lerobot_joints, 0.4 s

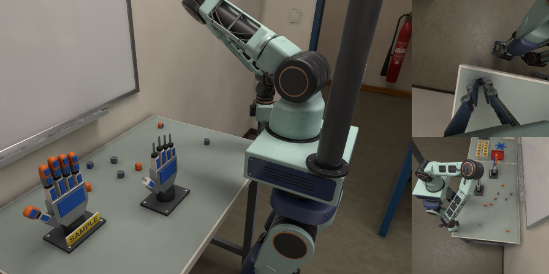R joints 8 64 -53 133 92 45 19, 206 -279 24, -1 0 -100, -47 88 1, 13. Torso joints 435. Base. Camera -124 759 644, 42 -77 -48, -87 -49 1
{"j1.pos": 8.5, "j2.pos": 63.5, "j3.pos": -52.7, "j4.pos": 132.6, "j5.pos": 92.5, "j6.pos": 45.3, "j7.pos": 19.5, "grip.pos": 10, "t1.pos": 434.5, "forward.pos": 0.0, "left.pos": 0.0, "turn_left.pos": 0.0}

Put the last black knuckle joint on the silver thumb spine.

{"j1.pos": -3.3, "j2.pos": 56.8, "j3.pos": -59.2, "j4.pos": 137.9, "j5.pos": 84.4, "j6.pos": 43.7, "j7.pos": 25.6, "grip.pos": 0, "t1.pos": 435.0, "forward.pos": -0.1, "left.pos": 0.1, "turn_left.pos": 0.0}
